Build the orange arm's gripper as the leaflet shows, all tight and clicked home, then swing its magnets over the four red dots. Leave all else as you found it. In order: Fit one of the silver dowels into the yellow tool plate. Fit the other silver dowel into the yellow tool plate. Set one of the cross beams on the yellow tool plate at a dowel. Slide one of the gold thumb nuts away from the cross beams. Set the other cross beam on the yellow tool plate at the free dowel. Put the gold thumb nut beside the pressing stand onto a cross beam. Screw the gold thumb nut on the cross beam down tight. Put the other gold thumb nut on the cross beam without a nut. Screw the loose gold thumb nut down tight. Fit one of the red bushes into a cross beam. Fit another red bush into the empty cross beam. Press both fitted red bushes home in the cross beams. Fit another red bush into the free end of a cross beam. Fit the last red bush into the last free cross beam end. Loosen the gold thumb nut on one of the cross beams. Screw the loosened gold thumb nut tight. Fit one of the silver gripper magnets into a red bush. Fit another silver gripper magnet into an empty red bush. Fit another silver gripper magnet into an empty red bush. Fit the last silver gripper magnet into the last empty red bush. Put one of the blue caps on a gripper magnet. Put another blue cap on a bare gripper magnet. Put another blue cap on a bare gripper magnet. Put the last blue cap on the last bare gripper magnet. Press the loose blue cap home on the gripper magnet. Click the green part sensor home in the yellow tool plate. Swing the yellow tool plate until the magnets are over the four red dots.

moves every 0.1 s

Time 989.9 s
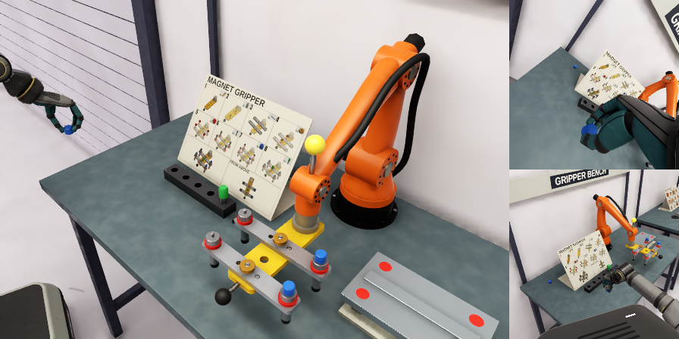C536 R383633479500600499590500543015t512526604i518553605m503554605e296600424

B500494505
B504491500
B507482500
B510472501
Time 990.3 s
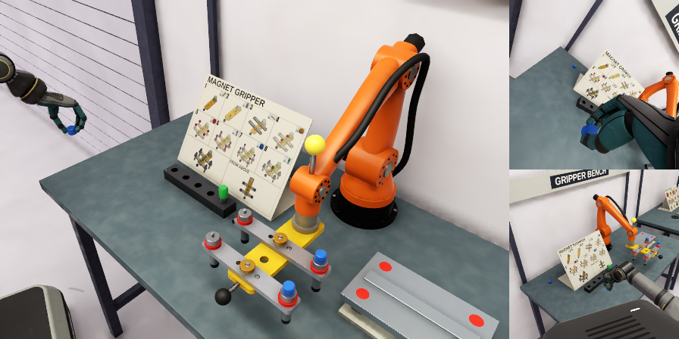C536 R387633477501600499590500543015t512526604i518553605m503554605e300600421

Rt501505499 B513464501
B516456502
B518449503
B520443503
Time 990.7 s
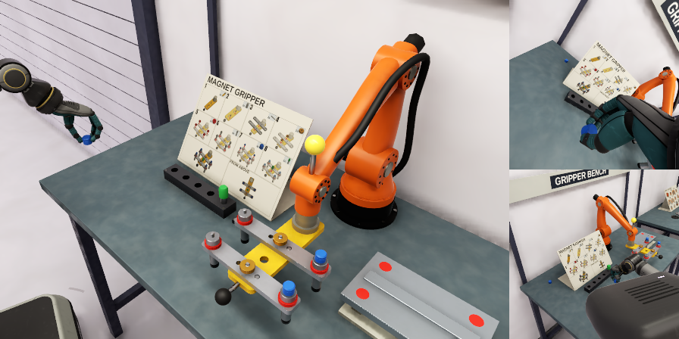C536 R402633465501600499590500544015t513526604i518553605m503553605e314600409

B522438503
B524434504
B526431504
B526430504
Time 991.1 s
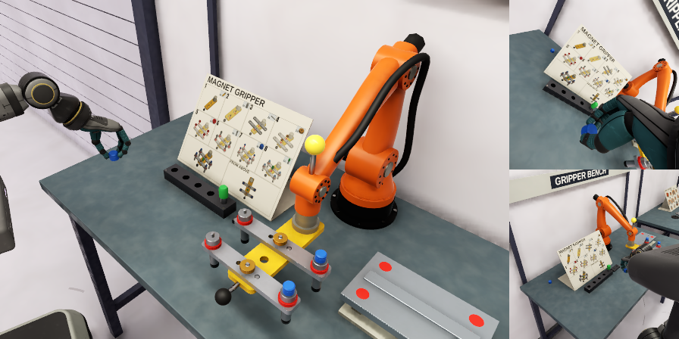C536 R424633448501600499589500545015t513526604i518553605m503553605e335600392

B526429504
B525430504
B525432504
B524435504
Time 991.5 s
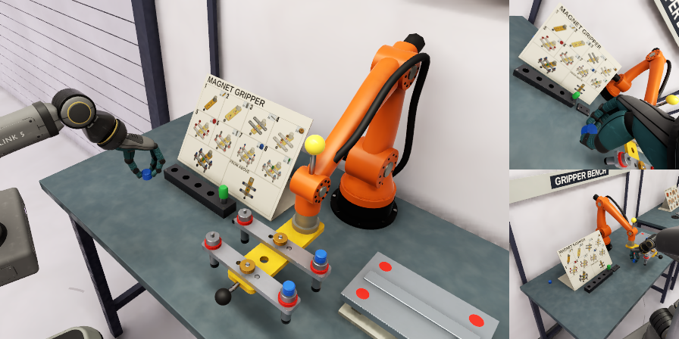C536 R447633430501600499589500546015t513526604i518553605m503553605e359600373

B522439503
B520444503
B518450503
B515457503
